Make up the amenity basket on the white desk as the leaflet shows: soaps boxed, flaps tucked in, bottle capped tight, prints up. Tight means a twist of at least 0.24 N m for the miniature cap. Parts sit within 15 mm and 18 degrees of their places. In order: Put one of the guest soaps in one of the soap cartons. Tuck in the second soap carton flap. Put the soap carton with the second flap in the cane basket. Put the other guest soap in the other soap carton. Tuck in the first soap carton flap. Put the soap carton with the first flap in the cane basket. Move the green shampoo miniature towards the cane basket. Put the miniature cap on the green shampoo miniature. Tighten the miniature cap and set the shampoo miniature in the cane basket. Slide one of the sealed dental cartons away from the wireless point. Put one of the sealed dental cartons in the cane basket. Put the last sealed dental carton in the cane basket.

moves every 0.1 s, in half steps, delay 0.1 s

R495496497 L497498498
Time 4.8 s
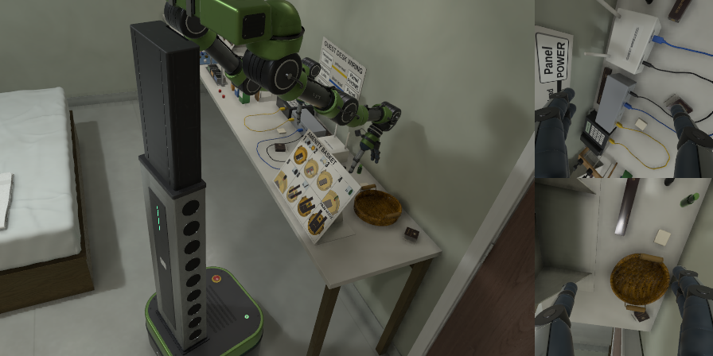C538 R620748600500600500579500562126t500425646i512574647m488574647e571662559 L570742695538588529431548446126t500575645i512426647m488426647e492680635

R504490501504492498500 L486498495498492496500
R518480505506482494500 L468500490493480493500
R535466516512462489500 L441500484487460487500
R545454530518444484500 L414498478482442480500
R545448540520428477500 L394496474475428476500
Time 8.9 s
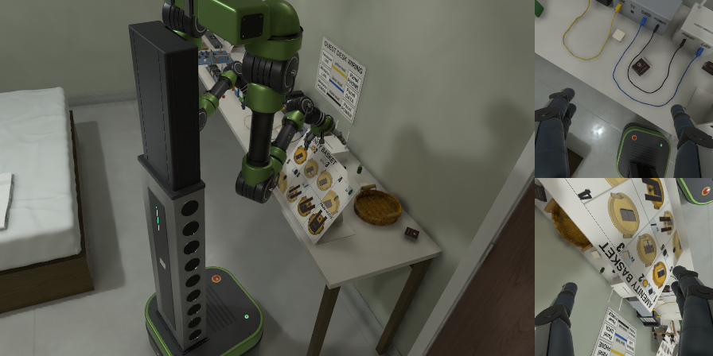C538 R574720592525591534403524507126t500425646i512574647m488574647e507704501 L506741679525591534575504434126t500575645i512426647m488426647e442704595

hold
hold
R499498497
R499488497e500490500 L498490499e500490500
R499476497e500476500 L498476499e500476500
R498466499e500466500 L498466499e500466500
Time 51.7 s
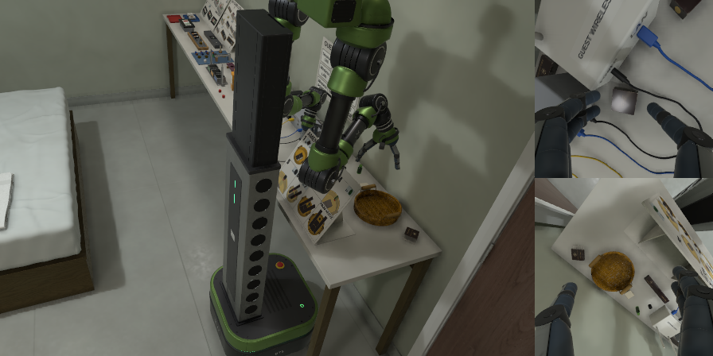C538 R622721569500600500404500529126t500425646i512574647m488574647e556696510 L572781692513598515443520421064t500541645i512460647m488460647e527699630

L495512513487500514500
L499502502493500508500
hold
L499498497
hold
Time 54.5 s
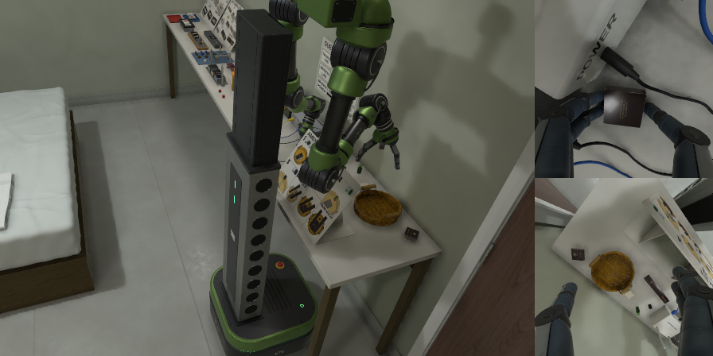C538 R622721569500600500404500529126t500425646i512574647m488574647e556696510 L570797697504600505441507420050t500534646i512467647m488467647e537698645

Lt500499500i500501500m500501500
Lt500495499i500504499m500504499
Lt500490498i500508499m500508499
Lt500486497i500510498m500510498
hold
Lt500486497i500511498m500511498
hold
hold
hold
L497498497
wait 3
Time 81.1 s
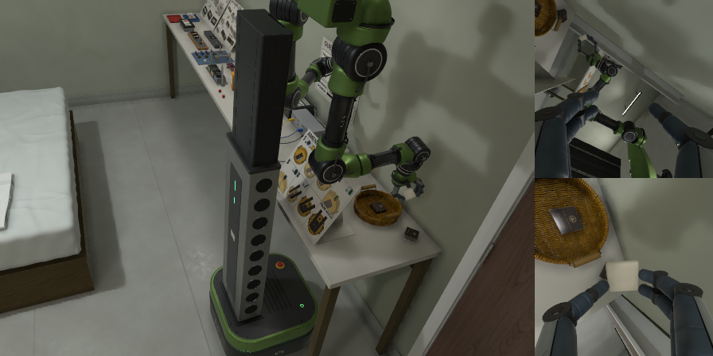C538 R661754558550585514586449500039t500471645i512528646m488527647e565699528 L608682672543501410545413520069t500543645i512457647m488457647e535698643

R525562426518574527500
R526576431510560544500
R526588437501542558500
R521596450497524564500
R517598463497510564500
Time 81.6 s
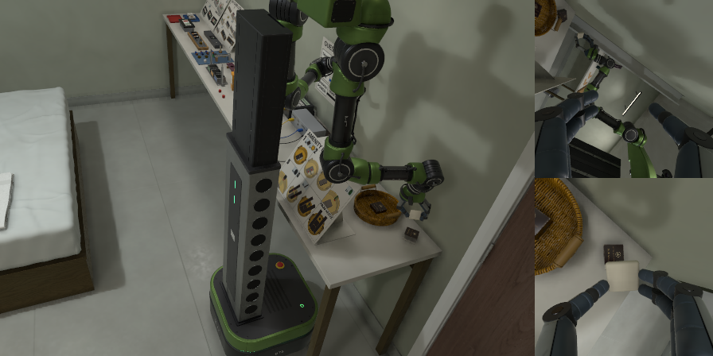C538 R666769544529596502586475456039t500471645i512528646m488527647e583698530 L608681672543501410545413520069t500543645i512457647m488457647e535698643

R510588476499502552500
R503570486499500534500
R496546492
R495524496
R494508498
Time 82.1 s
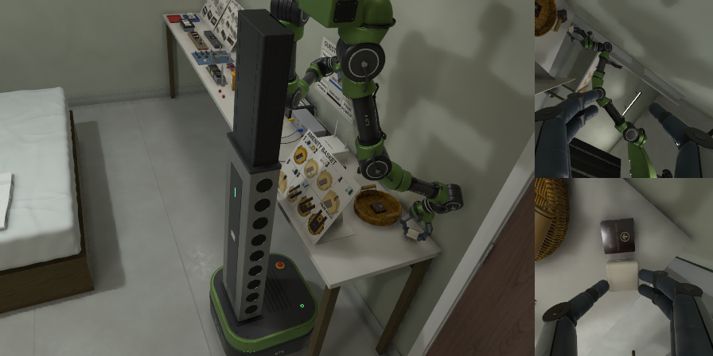C538 R667786539500600500589500454039t500471645i512528646m488527647e604693530 L609682671543501410545413520069t500543645i512457647m488457647e535698643

hold
hold
hold
hold
hold
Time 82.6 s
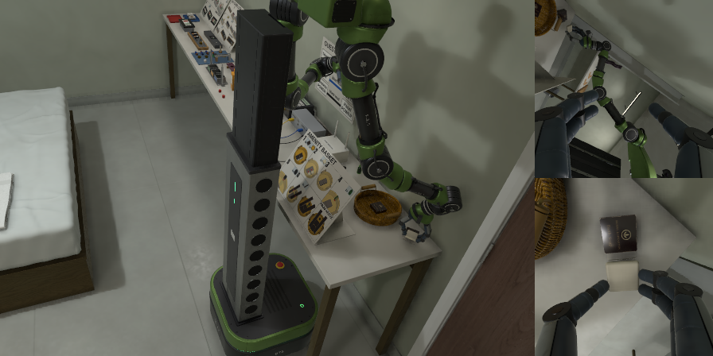C538 R667786539500600500589500454039t500471645i512528646m488527647e605693530 L608682672543501410545413520069t500543645i512457647m488457647e535698643

R500498500
hold
Rt500512498i500489497m500488497
hold
hold
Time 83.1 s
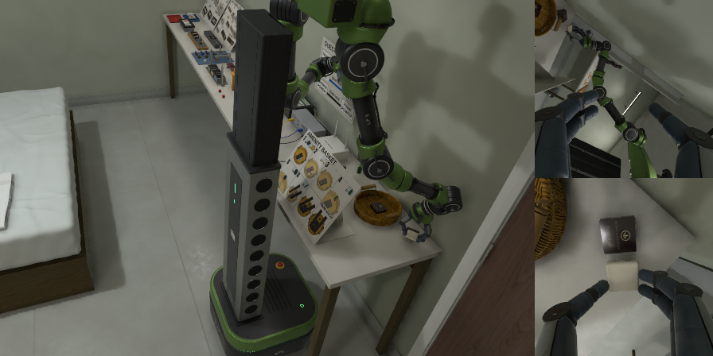C538 R667786539500600500589500454039t500471645i512527646m488526647e605693530 L608681672543501410545413520069t500543645i512457647m488457647e535698643

R499512502497500501500
R499526502495498502500
R499540502494498504500
R499544502494496504500
R500536500
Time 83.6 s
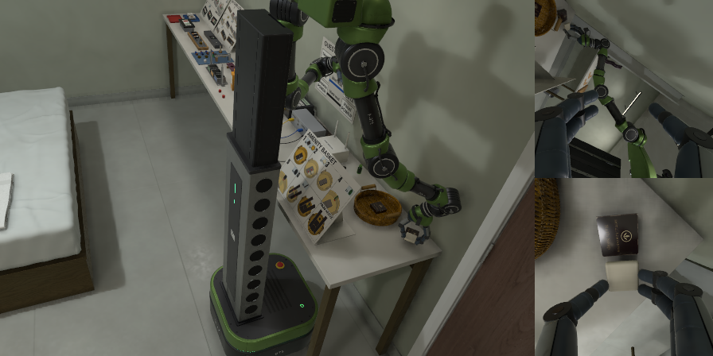C538 R667792540498600497589500455039t500471646i512527646m488526647e611690531 L608682672543501410545413520069t500543645i512457647m488457647e535698643

R498526499
R498516499
R499510504
R502506507
R505502510
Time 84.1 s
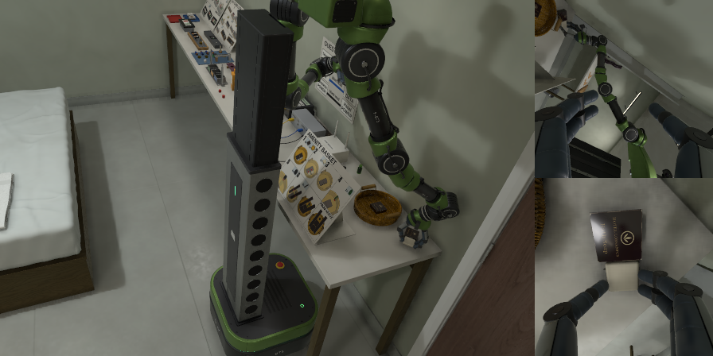C538 R668796540498600496590500456039t500471646i512527646m488526647e616688531 L608681671543501410545413520069t500543645i512457647m488457647e535698643

R506500513
R508498513
hold
Rt500510498i500492499m500492498
Rt500503499i500497499m500497499
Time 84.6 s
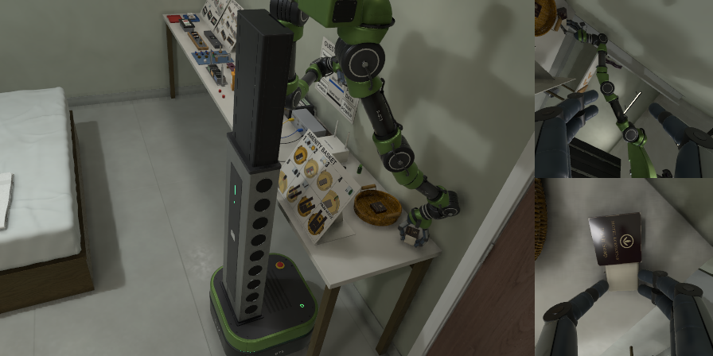C538 R669796543498600496590500456039t500471646i512527646m488526647e620686532 L608682672543501410545413520069t500543645i512457647m488457647e535698643

Rt500499500i500501500m500501500
Rt500498500i500502500m500502500
Rt500497500i500503500m500503500
Rt500496500i500504500m500504500
Rt500494500i500507500m500508500
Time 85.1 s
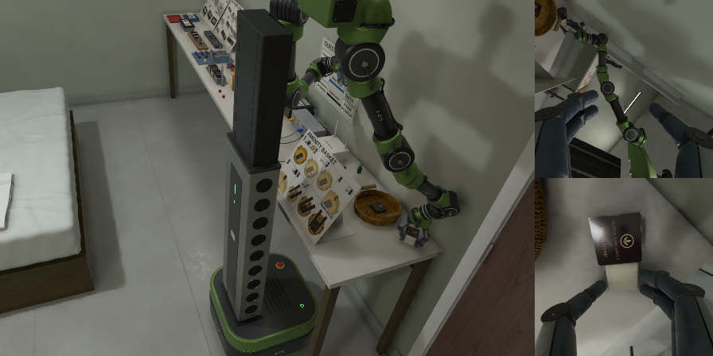C538 R669796543498600496590500456045t500467646i512530646m488529647e620686532 L608682672543501410545413520069t500543645i512457647m488457647e535698643

hold
hold
Rt500499500
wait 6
R503480499499508497500
R509460499496518492500
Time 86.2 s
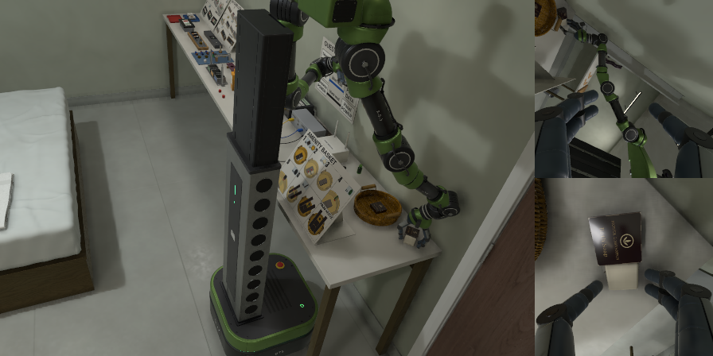C538 R670796543498600496589500455057t500462646i512536646m488536647e619686532 L608682672543501410545413520069t500543645i512457647m488457647e535698643

R511448499493544483500
R508448501489568475500t500496500i500505500m500504500
R504460501490588473500t500488500i500513500m500513500
R501474504493598477500t500480500i500520500m500520500
R499488508500602481500t500481500i500519500m500519500
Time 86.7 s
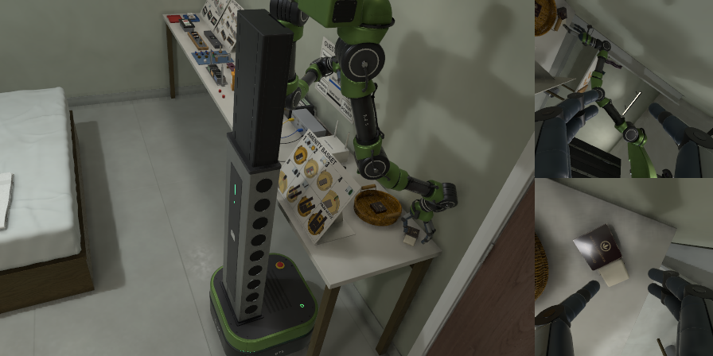C538 R672787543508599489564486425072t500455646i512544647m488544647e602694531 L608681671542501409545413520069t500543645i512457647m488457647e535698643

R499496515506604487500
R499500516513604492500
R497504520518602496500
R497508522521598501500
R497510522524590504500
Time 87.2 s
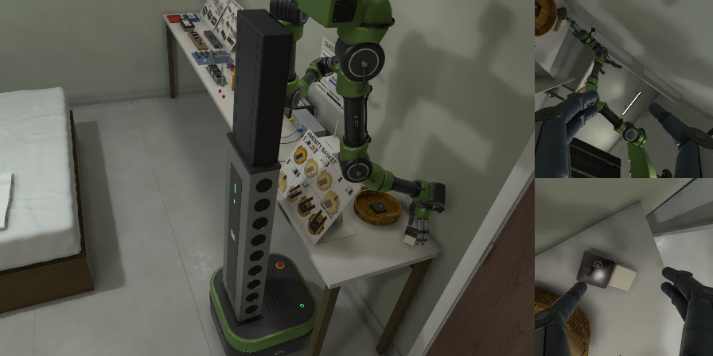C538 R672787546504599490488491401103t500439646i512560646m488559647e587698530 L608682672543501409545413520069t500543645i512457647m488457647e535698643

R500508519522572503500
R499506515516552503500
R501504509510528501500
hold
hold
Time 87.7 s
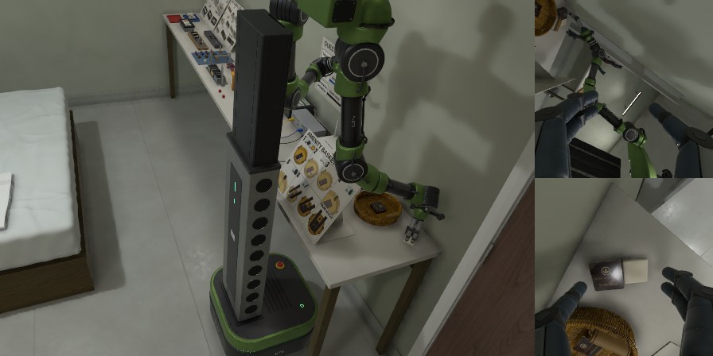C538 R672789550500600500454500411103t500439646i512560646m488559647e585698530 L608682672543501410545413520069t500543645i512457647m488457647e535698643

R498498499500500500500
hold
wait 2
R501510503t500497500i500503500m500503500
R502520505500498500500
R504532506500496500500
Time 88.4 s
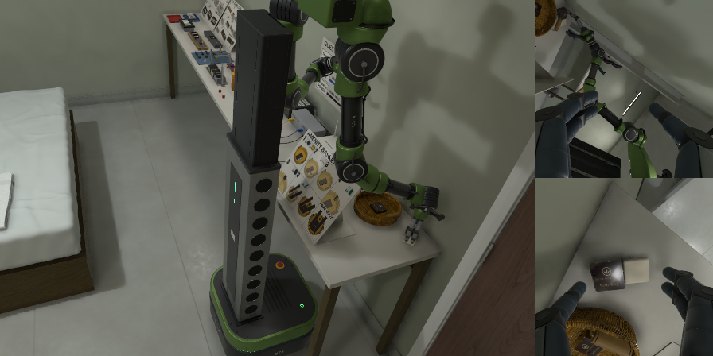C538 R672790550500600500454500411108t500437646i512562647m488561647e586698530 L608681672543501410545413520069t500543645i512457647m488457647e535698643

R502536505
R501532503
R500522500
hold
R499504497
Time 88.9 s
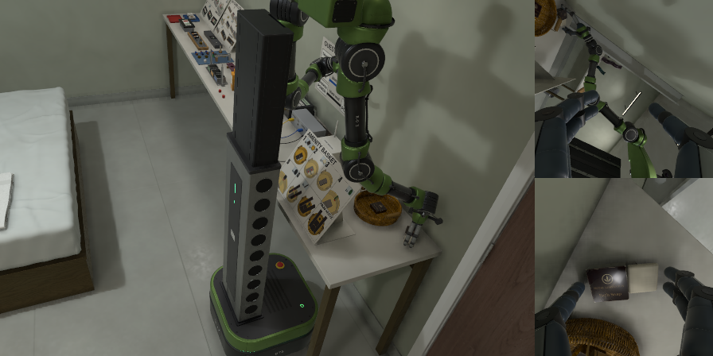C538 R673796551500600500455500411109t500436646i512562647m488562647e590697530 L608682672543501410545413520069t500543645i512457647m488457647e535698643

hold
Rt500504500i500496500m500497500
Ri500495500m500496500
Rt500504500i500495500m500496500
Rt500504500i500495500m500496500
Rt500504500i500495500m500496500
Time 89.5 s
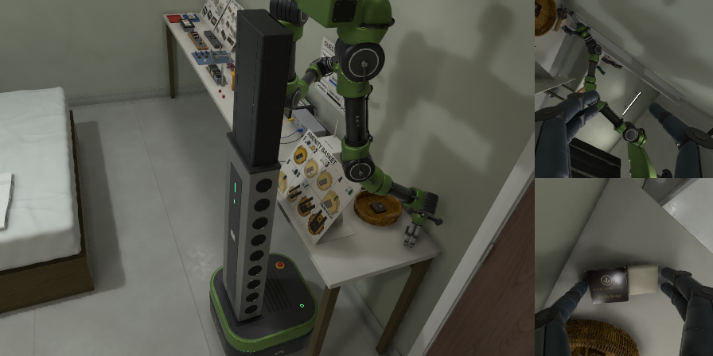C538 R673796551500600500455500411100t500440646i512557646m488558647e590697530 L608682672543501410545413520069t500543645i512457647m488457647e535698643

Rt500504500i500495500m500496500
Rt500504500i500494500m500496500
Rt500504500i500494500m500496500
Rt500504500i500494500m500495500
Rt500504500i500494500m500495500
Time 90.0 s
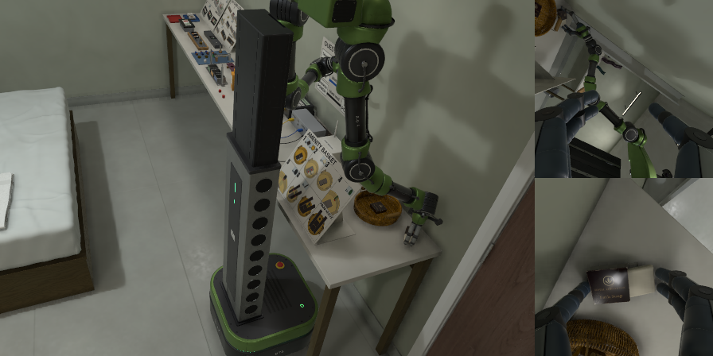C538 R673796551500600500455500411086t500447646i512549646m488552647e590697530 L608682672543501410545413520069t500543645i512457647m488457647e535698643

Rt500505500i500494500m500495500
Rt500505500i500495500m500495500
Rt500505500i500495500m500495500
Rt500505500i500495500m500495500
Rt500505500i500495500m500495500
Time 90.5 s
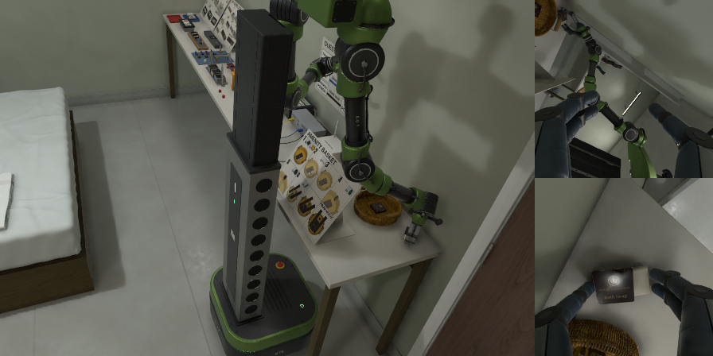C538 R673796551500600500455500411072t500453646i512541646m488544647e590697530 L608682672543501410545413520069t500543645i512457647m488457647e535698643

Rt500505500i500495500m500495500
Rt500505500i500495500m500495500
Rt500505500i500495500m500495500
Rt500505500i500495500m500495500
Rt500505500i500495500m500495500
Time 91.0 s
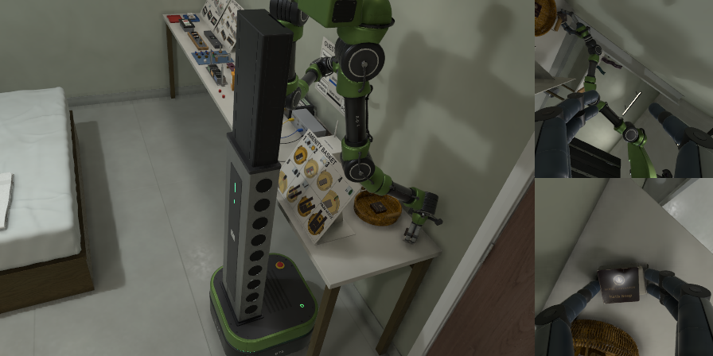C538 R673796551500600500455500411058t500461646i512534646m488537647e590697530 L608682672543501410545413520069t500543645i512457647m488457647e535698643

Rt500505500i500495500m500495500
Rt500505500i500495500m500495500
Rt500501500i500495500m500495500
Ri500501500m500495500
Ri500501500m500499500
